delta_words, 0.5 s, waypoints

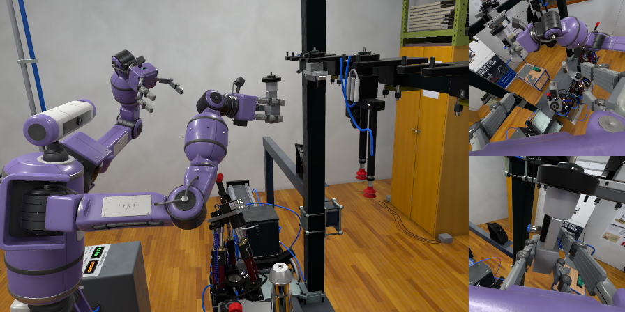R 122 215 1246, 83 21 52, 53 0 -85, 35. L -245 164 1318, 70 54 -46, -63 17 -76, 128. Camera 1718, -2 29 96, 100 6 0

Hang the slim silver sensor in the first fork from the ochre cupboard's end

R right 15 up 80 away 99 cw 1 close 35 L left 1 tipaway 0
